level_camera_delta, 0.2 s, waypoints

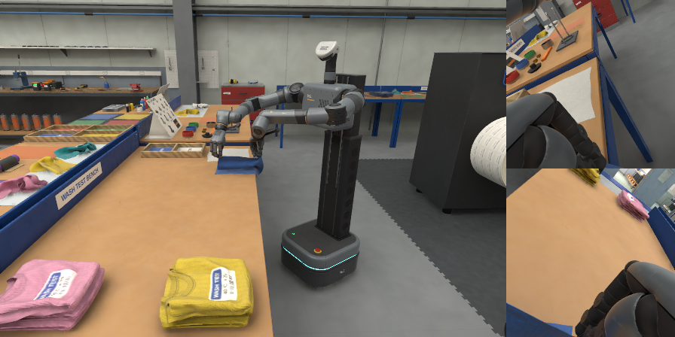R -175 515 1589, -1 100 -3, -28 -3 -96, 0, tips 15 44 124, 24 49 124, 6 49 124, -13 47 121. L 39 508 1603, 10 99 12, 32 8 -94, 0, tips 13 -44 122, 24 -48 124, 6 -51 127, -13 -48 121. Base. Camera 606, 0 35 94, 100 -1 0

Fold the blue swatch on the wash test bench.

R498490515500496500500t507534482i498479489m500490495r500501500 L501487517500501500500t508471485i498519491m500514492r500500500 B500500500
